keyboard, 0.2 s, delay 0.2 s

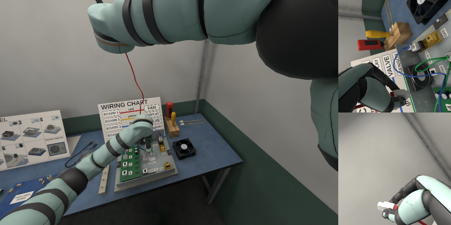R -181 -8 469, -76 7 65, 65 1 76, 1, tips 14 28 104, 14 46 106, 6 38 53. L -151 446 445, -60 77 22, -50 -15 -85, 0, tips 12 -29 104, 13 -47 105, 6 -37 57. Base. Camera 643, 0 57 82, 100 0 0

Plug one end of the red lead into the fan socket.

R> d16 f16 w5 k4 q1 j2 x1 L> a2 f6 w4 e3 l2 x1 middle 0 0 -1
